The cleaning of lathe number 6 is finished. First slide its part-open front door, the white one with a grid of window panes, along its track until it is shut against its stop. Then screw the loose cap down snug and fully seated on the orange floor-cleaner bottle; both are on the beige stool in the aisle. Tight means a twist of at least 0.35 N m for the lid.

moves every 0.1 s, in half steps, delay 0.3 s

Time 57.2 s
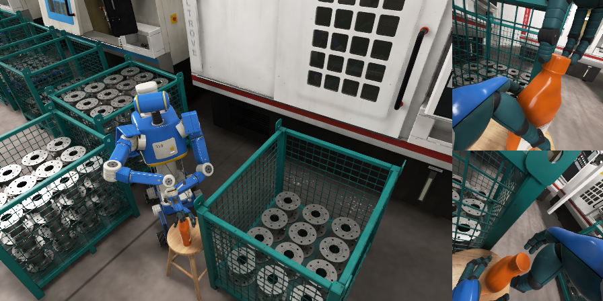C540 R410864543500600500534500406063t515508624i524586625m506585625e320795572 L410895549498557418400500502096t515510624i521397625m504396625e438876652

R501436502 L502454565e522506522
R500450500 L500464551e511508520
R500462500 L501474535e500510519
R501474502 L501484521e494508515
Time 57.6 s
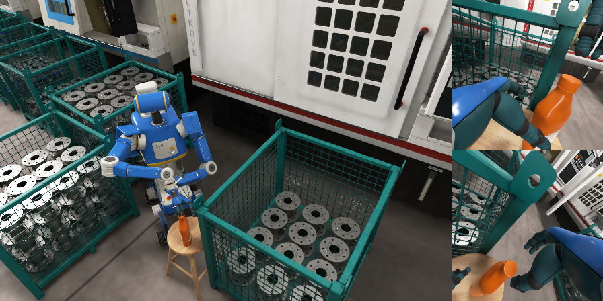C540 R410849543500600500534500406063t515508624i524586625m506585625e318788574 L411885563498557418400500502096t515510624i521397625m504396625e444878659

L501492510
hold
hold
hold
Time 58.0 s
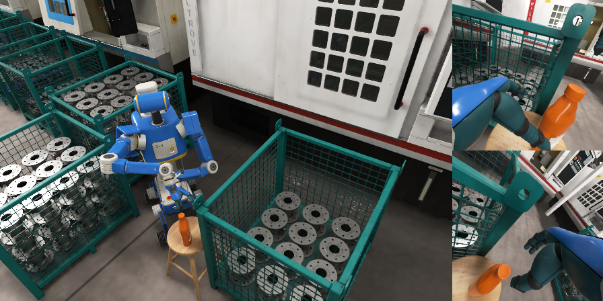C540 R410842543500600500534500406063t515508624i524586625m506585625e318784575 L411880570498557418400500502096t515510624i521397625m504396625e445880662

hold
hold
hold
hold
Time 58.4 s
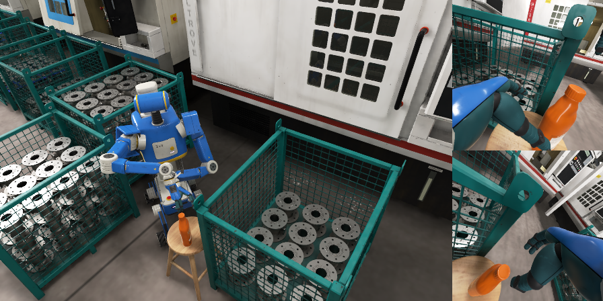C540 R410842543500600500534500406063t515508624i524586625m506585625e318784575 L411880571498557418400500502096t515510624i521397625m504396625e445880663

hold
hold
hold
hold
